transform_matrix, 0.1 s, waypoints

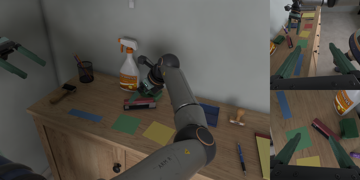R 618 -90 117, 23 52 -82, 93 -36 4, 80. L 385 183 284, 15 -87 -46, -98 -18 2, 80. Camera 2 -346 576, 77 34 -54, 42 -91 1
right matrix: 0.275 0.933 0.232 0.618 0.778 -0.358 0.517 -0.090 0.565 0.038 -0.824 0.117; gripper: 0.080
left matrix: 0.095 -0.984 0.149 0.385 -0.451 -0.176 -0.875 0.183 0.887 0.016 -0.461 0.284; gripper: 0.080

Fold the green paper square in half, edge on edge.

right matrix: 0.208 0.964 0.167 0.604 0.809 -0.266 0.524 -0.082 0.550 0.026 -0.835 0.107
